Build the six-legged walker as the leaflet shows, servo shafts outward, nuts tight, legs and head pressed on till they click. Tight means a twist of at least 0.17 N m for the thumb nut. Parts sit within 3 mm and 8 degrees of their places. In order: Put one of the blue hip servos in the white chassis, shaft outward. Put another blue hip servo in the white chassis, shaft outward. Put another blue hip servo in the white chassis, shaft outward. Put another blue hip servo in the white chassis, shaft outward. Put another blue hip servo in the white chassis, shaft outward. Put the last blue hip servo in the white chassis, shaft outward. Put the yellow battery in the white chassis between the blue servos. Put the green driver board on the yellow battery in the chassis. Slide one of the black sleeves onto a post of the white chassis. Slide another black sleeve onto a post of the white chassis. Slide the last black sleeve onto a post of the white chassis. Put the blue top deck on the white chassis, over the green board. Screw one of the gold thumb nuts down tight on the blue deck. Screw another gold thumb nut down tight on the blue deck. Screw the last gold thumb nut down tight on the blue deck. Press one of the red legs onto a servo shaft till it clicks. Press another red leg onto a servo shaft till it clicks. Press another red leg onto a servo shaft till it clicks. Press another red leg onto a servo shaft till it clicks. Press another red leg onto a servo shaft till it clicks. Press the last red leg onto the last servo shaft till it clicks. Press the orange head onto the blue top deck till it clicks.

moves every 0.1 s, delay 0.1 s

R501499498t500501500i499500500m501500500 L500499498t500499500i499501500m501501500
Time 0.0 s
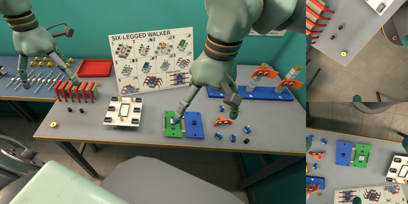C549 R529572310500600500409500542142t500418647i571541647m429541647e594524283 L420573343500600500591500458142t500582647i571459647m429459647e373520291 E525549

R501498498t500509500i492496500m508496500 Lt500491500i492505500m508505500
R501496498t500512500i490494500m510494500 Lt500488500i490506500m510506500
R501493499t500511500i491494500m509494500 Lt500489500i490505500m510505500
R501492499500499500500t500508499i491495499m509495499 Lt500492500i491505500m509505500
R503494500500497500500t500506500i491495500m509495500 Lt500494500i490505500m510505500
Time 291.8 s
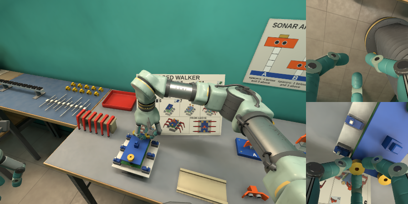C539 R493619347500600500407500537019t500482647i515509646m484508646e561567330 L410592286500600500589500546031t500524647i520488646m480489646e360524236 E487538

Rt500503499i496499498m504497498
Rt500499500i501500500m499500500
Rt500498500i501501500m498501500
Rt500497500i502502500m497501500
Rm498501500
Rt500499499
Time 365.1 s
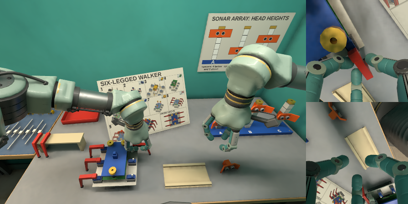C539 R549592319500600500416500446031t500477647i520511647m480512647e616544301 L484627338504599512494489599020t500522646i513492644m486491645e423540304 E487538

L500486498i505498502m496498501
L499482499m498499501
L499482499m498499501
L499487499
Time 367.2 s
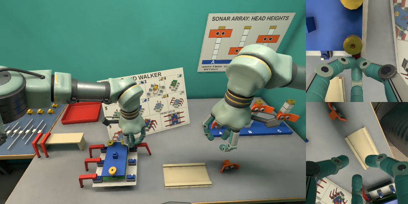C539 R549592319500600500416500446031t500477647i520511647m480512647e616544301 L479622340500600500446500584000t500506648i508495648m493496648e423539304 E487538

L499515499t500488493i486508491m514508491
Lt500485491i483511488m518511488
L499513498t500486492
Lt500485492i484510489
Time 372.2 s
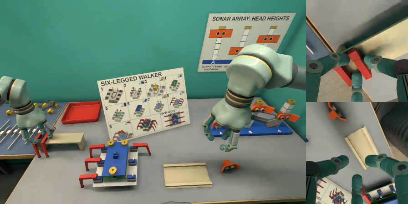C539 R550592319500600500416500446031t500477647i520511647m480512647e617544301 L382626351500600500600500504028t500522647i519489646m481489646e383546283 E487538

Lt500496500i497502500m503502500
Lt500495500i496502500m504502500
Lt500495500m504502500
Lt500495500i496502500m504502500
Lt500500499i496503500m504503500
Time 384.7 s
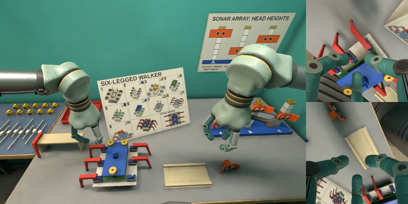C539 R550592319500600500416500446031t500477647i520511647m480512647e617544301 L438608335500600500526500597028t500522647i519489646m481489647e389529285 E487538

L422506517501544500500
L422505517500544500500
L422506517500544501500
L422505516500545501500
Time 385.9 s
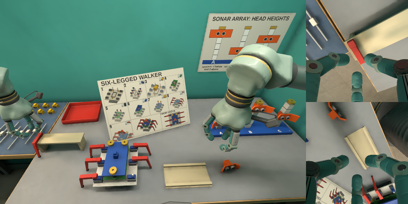C539 R550592319500600500416500446031t500477647i520511647m480512647e617544301 L374615350500600499600500505028t500522647i519489646m481489647e381541281 E487538

hold
hold
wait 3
L502498499
hold
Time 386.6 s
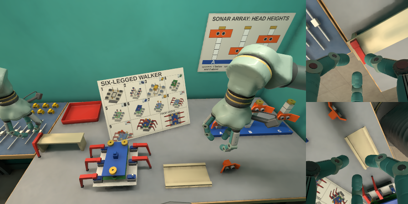C539 R550592319500600500416500446031t500477647i520511647m480512647e617544301 L373615350500600500600500504028t500522647i519489646m481489647e381541281 E487538

hold
hold
hold
L500512498
L500525498
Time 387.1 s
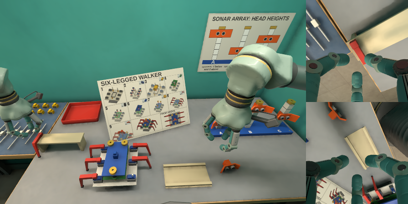C539 R550592319500600500416500446031t500477647i520511647m480512647e617544301 L374615350500600500600500504028t500522647i519489646m481489647e381541281 E487538

L500532498
L500529499
L500518499
hold
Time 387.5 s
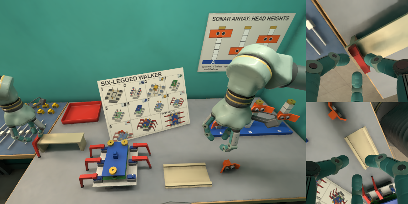C539 R550592319500600500416500446031t500477647i520511647m480512647e617544301 L374625350500600499600500504028t500522647i519489646m481489647e382547282 E487538

hold
hold
hold
hold
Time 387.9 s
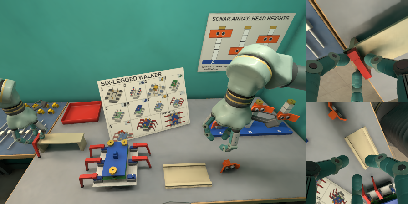C539 R550592319500600500416500446031t500477647i520511647m480512647e617544301 L373626350500600500600500504028t500522647i519489646m481489647e382548283 E487538

hold
Lt500496500i497502500m504502500
Lt500495500i496503500
Lt500495500m505503500
Lt500495500i496503500m505503500
Lt500499500i496503500m505503500
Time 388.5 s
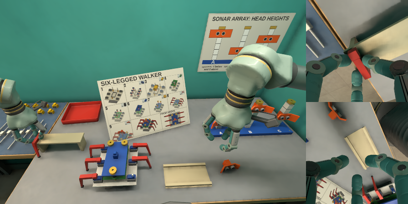C539 R550592319500600500416500446031t500477647i520511647m480512647e617544301 L373626350500600500600500504019t500518647i515491647m485491647e382548283 E487538

Li500500499m505503500
Lt500500499i501500499m506504499
Lm506504499
Lm506504499
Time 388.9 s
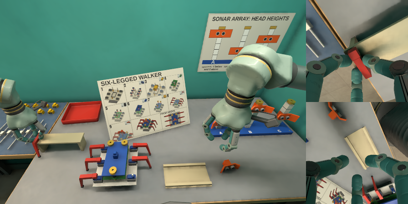C539 R550592319500600500416500446031t500477647i520511647m480512647e617544301 L373626350500600500600500504017t500519647i515491646m489493647e382548283 E487538

Lt500497499i498501500m503502499
L501500497t500494498i496502498m504503497
L501500489m503503497
L501499480
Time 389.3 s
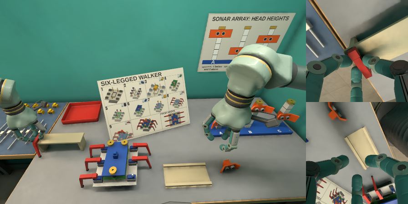C539 R550592319500600500416500446031t500477647i520511647m480512647e617544301 L374626350500600500600500504014t500518647i513492645m491493647e381547282 E487538

L501499470i499502500m502504498
L501500467501500500500i498502500m504504498
L501503472506500500500
L501507481510500500500
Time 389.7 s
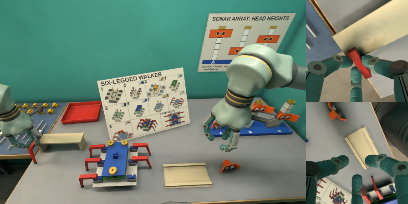C539 R550592319500600500416500446031t500477647i520511647m480512647e617544301 L374627341500600501600500504013t500517647i513492646m491493647e373544273 E487538

L501506490509500500500
L501504496
hold
hold
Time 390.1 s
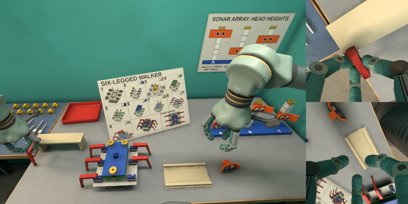C539 R550592319500600500416500446031t500477647i520511647m480512647e617544301 L374628339499600510600500504011t500517647i512492645m495493645e369545267 E487538

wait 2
Lt500493497i495504497m503507497
L501501498t500489495i490507494m509510493
L502496497t500487493i488508492m511511491
L506489494500498500500t500486494
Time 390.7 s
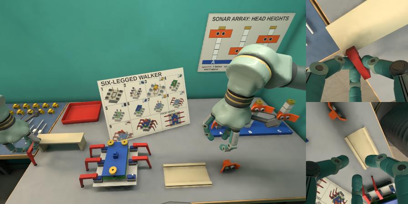C539 R550592319500600500416500446031t500477647i520511647m480512647e617544301 L374628339500600509600500504008t500517646i509494644m496494644e369544267 E487538

L515484485500494499500i491507494m510511492e497485492
L527481475500489499500e493482484
L541483462500484498500e491483481
L551486453499481498500
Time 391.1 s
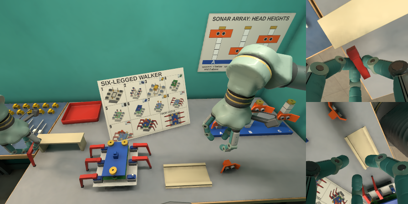C539 R550592319500600500416500446031t500477647i520511647m480512647e617544301 L381623332500600510599499514007t500517647i509494644m496494644e366539262 E487538

L557488448499479497500
L559489446499477497500
L560490446499476497500t500486493i492506495m509511493
L561490447499476496500
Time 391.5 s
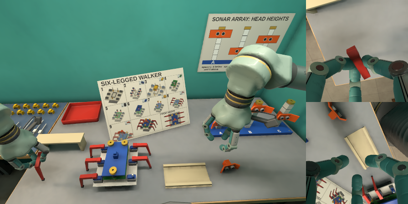C539 R550592319500600500416500446031t500477647i520511647m480512647e617544301 L400620315500600509592496538007t500517647i509494644m496494644e363537255 E487538

L563490450499476496500
L566489454499474496500
L569489460499472497500m508512493
L573488468499471497500e528496546
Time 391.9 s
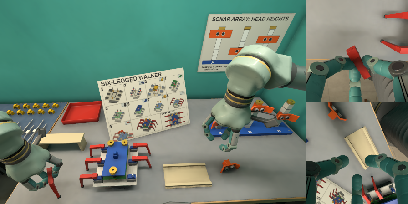C539 R550592319500600500416500446031t500477647i520511647m480512647e617544302 L421617300501600509578493562007t500517647i509494644m496494644e365536258 E487538

L575488478498470496500e538498556
L577488488498469496500e548498563
L578488500498468495500i493507496m508513493
L577488510498468496500
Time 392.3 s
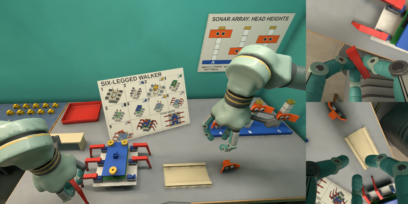C539 R550592319500600500416500446031t500477647i520511647m480512647e617544301 L446613295502600508552492585007t500517647i509494644m496494644e379535278 E487538

L576487519498468496500
L575489525498468496500
L573495528499469496500
L569505527499471496500
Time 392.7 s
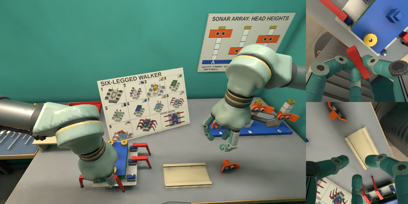C539 R550592319500600500416500446031t500477647i520511647m480512647e617544301 L471610302503600507518493598007t500517647i509494644m496494645e400537295 E487538

L554522520499477497500t500485492m507513493
L536534513499485498500
L518536506500492499500
L506528502
